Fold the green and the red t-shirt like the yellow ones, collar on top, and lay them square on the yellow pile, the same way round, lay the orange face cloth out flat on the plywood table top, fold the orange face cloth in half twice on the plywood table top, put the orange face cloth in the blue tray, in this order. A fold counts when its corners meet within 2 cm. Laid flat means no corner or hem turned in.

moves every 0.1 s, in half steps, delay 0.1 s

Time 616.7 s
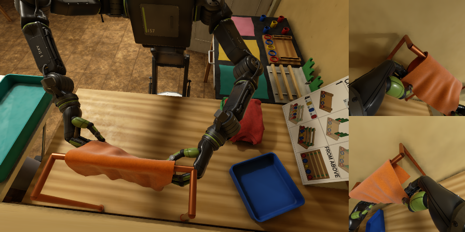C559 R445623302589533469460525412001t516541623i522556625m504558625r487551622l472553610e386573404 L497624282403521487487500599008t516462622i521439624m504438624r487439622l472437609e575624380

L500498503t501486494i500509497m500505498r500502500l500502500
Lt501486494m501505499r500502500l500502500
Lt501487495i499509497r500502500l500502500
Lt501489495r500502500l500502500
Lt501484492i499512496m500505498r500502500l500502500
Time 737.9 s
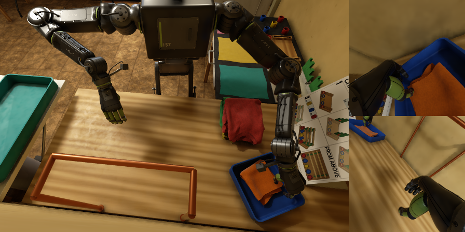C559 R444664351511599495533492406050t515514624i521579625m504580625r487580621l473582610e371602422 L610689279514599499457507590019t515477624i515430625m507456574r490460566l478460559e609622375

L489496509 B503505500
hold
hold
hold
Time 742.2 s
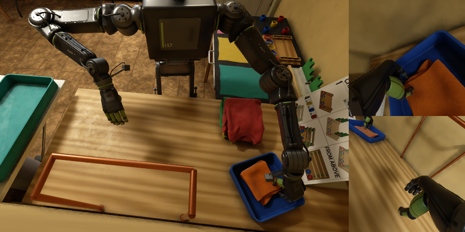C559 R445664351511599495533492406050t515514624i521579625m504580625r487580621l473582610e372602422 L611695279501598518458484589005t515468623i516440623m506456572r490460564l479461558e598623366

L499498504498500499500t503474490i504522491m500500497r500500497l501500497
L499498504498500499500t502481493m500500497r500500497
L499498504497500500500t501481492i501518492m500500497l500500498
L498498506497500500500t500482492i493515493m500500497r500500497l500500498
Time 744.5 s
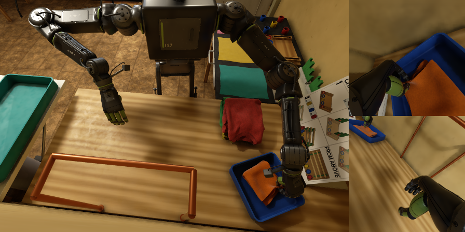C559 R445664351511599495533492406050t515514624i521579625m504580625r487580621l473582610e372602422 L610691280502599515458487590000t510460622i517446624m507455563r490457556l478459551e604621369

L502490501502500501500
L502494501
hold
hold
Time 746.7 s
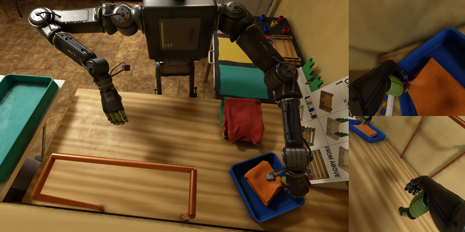C559 R445664351511599495533492406050t515514624i521579625m504580625r487580621l473582610e372602422 L614689281509598520452486587000t509460622i517446624m507455565r490458558l478460552e601620367

L503498500497500498500t506510502i499490501m500501505r500502508l500501504
L501498498t505514502i498487502r500501505l500500502
L502498497t502509501i499491501m500500502r500499503l500500502
L502498497497500500500t500508500i499493500
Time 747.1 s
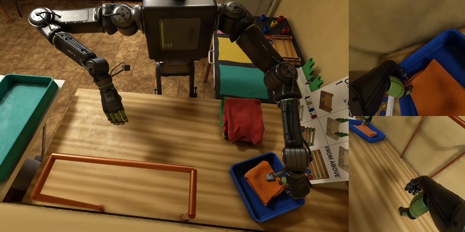C559 R445664351511599495533492406050t515514624i521579625m504580625r487580621l473582610e372602422 L614690280510598519452488587013t516473625i515433626m507456570r490460565l478461557e600621367

L501498498496500499500t499504500r500500501l500500502
L502498501i500498500m499500502
hold
Lm500500502l501500501
Lm500500501
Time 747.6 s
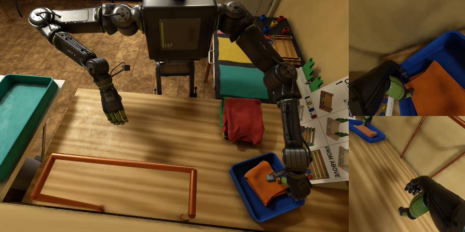C559 R445664351511599495533492406050t515514624i521579625m504580625r487580621l473582610e372602422 L615690279510598517452490587019t515477625i515430626m506456574r490460566l479461559e601621367

hold
L500492503497502498500
L500484503492506497500
L503476507488508496500
L504472508486510495500
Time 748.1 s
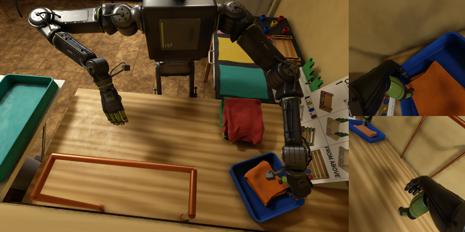C559 R445664351511599495533492406050t515514624i521579625m504580625r487580621l473582610e372602422 L615687279513599512455495589019t515477625i515430626m506456574r490460566l479461559e606620370

L504472508485510497500
L507472507484512498500
L510474510484512498500
L512476511483512500500e537486531
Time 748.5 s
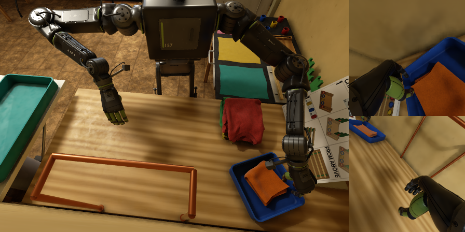C559 R445664351511599495533492406050t515514624i521579625m504580625r487580621l473582610e372602422 L616681280516599499463507592019t515477625i515430626m506456574r490460566l479461559e615618377

L512480511486510502500e531486529
L511484508492506501500e519494521
L507492505
L500496503
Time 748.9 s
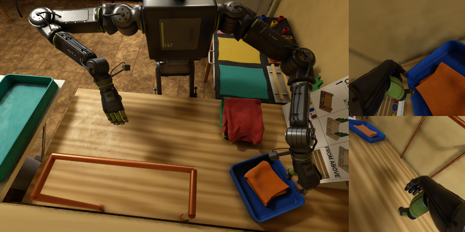C559 R445664351511599495533492406050t515514624i521579625m504580625r487580621l473582610e372602422 L619678281515599491467513594019t515477625i515430626m506456574r490460566l479461559e620616382

hold
hold
Lt500499500
Lt515493500i500489500m500501504r500500501
Lt539475492i501464496m499491530r500500517l500502505
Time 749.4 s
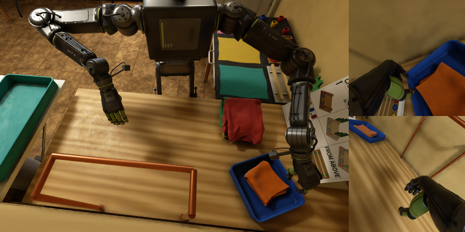C559 R445664351511599495533492406050t515514624i521579625m504580625r487580621l473582610e372602422 L618678281515599491467513593019t518476625i515428626m506457575r490460566l479461559e620616382

Lt551456477i504444485m497449551r496473548l497494528
Lt537441462i509444476m498404533r492422547l488460544
Lt504439455i509464477m499404501r493402517l477425526
Lt486458469i508481484r496424488l482427502
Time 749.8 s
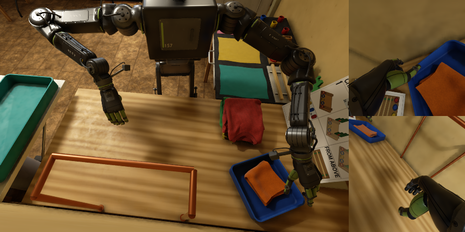C559 R445664351511599495533492406050t515514624i521579625m504580625r487580621l473582610e372602422 L618678281515599491467513594033t572416589i523365605m504372621r483393620l464427605e620616382

Lt489482486i504495496m501480486r500467482l495453483
Lt499501501i499506507m500499499r500490492l500488492
Lt499514510i491537525m499535517r501517510l502502501
Lt490528514i490569528m500585506r504570513l507539515
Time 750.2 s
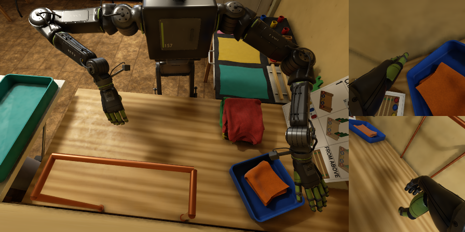C559 R445664351511599495533492406050t515514624i521579625m504580625r487580621l473582610e372602422 L618678281515599491467513594022t560402579i523369610m504360613r483362605l459383591e620616382

Lt476539509i494576517m502594471r507597481l515572495
Lt466545496i499558502m503566454r506577455l516570469
Lt474533492m502524464r504533452l506541460
Lt486518495l504511474
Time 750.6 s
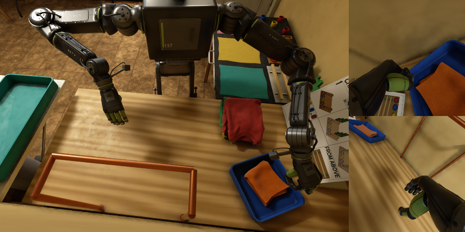C559 R445664351511599495533492406050t515514624i521579625m504580625r487580621l473582610e372602422 L618678281515599491467513593000t528449583i517447626m506455581r490460575l474461571e620616382

Lt495504498i500504499m500501493l504501492
L499498502498502499500t497503499i500501500r500500497l502500495
L494502505i500502500l501499496
L489506512498502496500i500502499
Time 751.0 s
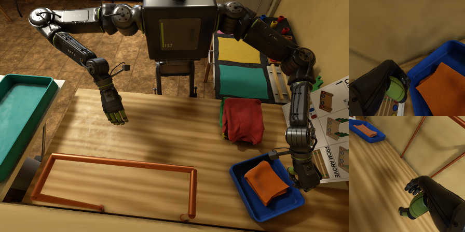C559 R445664351511599495533492406050t515514624i521579625m504580625r487580621l473582610e372602422 L618679281515598490468514594000t521455581i517450625m506456575r490460566l478462561e620616382

L482512514497502493500
L478518516499502492500i500501500
L478522516499502492500i500502500
L481526513499502494500
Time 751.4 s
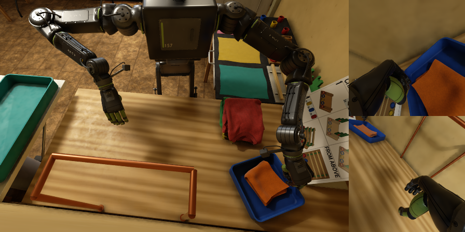C559 R445664351511599495533492406050t515514624i521579625m504580625r487580621l473582610e372602422 L614683284521597489470517594000t521456581i517452625m506456575r490460566l477461560e621618383

L485528511i500501500
L489530509i500498501
L492524504
L495516504
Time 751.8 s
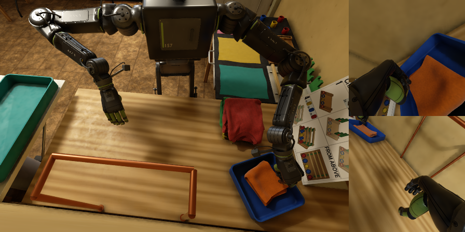C559 R445664351511599495533492406050t515514624i521579625m504580625r487580621l473582610e372602422 L611689286521597489471517594000t521456581i517452624m506456575r490460566l477461560e620621383

L498508503
hold
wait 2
L500498500
L500502500
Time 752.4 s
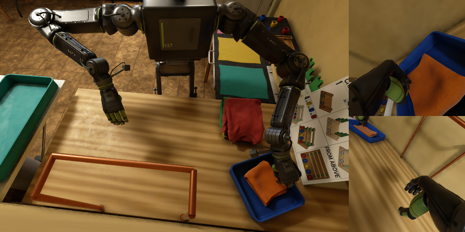C559 R445664351511599495533492406050t515514624i521579625m504580625r487580621l473582610e372602422 L611690286521597489471517594000t521456581i518453624m506456575r490460566l477461560e619622383

L499504502
L499504502
L499504502
L499506502
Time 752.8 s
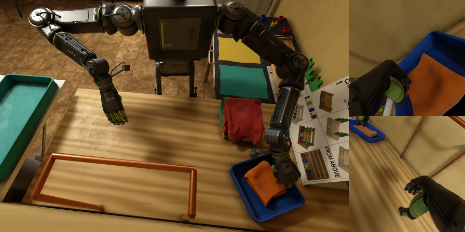C559 R445664351511599495533492406050t515514624i521579625m504580625r487580621l473582610e372602422 L611692286521597489471517594000t521456581i518453624m506456575r490460566l477461560e619623383

L500506503
L500504503
L500504503
L499504502
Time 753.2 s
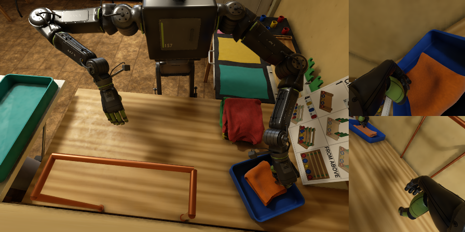C559 R445664351511599495533492406050t515514624i521579625m504580625r487580621l473582610e372602422 L611693286521597489471517594000t521456581i518453624m506456575r490460566l477461560e618624382

L499504502
L499504502
L499504502
L500506503i499499500
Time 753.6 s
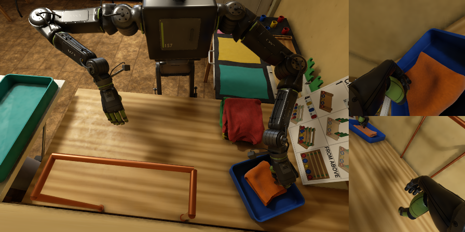C559 R445664351511599495533492406050t515514624i521579625m504580625r487580621l473582610e372602422 L611694286521597489471517594000t521456581i518453624m506456575r490460566l477461560e618624382

L500498503
hold
Li499498501
hold
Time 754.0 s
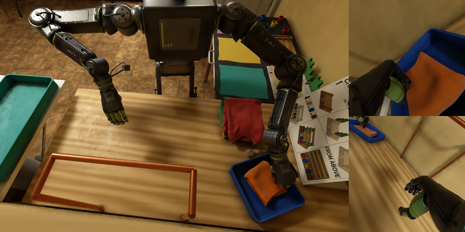C559 R445664351511599495533492406050t515514624i521579625m504580625r487580621l473582610e372602422 L611694286521597489471517594000t521456581i517454624m506456575r490460566l477461560e618624382

Li499497501
hold
hold
L499498502
L496498499
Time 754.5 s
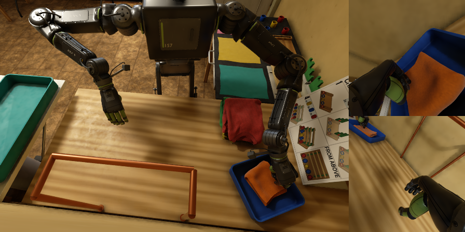C559 R445664351511599495533492406050t515514624i521579625m504580625r487580621l473582610e372602422 L610694286521597489471517594000t521456581i517451625m506456575r490460566l477461560e618624382

L493498500
L490498500
L490500500i500501500
L490500500
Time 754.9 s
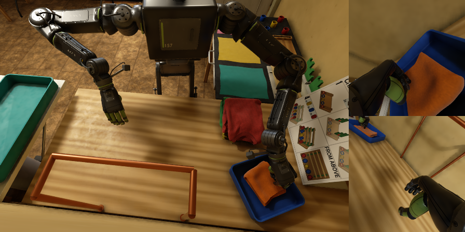C559 R445664351511599495533492406050t515514624i521579625m504580625r487580621l473582610e372602422 L609694286521597489471517594000t521456581i517451625m506456575r490460566l477461560e617625382

L490498500501500498500
L490498500
L490498500i500501500
L490500500
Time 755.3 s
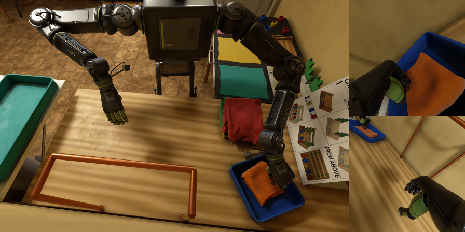C559 R445664351511599495533492406050t515514624i521579625m504580625r487580621l473582610e372602422 L606694285522597489471517594000t521456581i517451625m506456575r490460566l477461560e616625381

L490500500
L491498499i500501500
L490498500
L490498500
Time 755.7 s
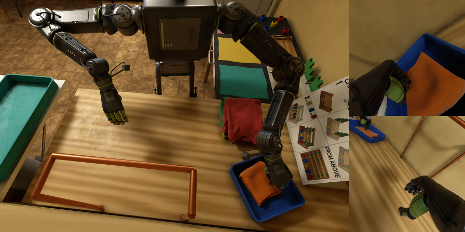C559 R445664351511599495533492406050t515514624i521579625m504580625r487580621l473582610e372602422 L604694285522597489471517594000t521456581i517453624m506456575r490460566l477461560e615625380

L493500500
L494498501
Li500499500
hold
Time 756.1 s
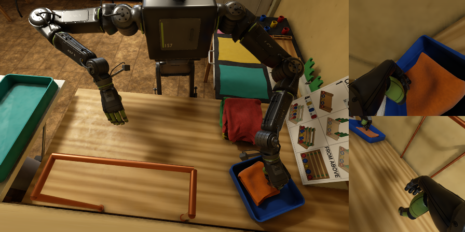C559 R445664351511599495533492406050t515514624i521579625m504580625r487580621l473582610e372602422 L603694285522597489471517594000t521456581i517453624m506456575r490460566l477461560e615625380

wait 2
L500500503
L498500506
L497498510i500501500
L497498510
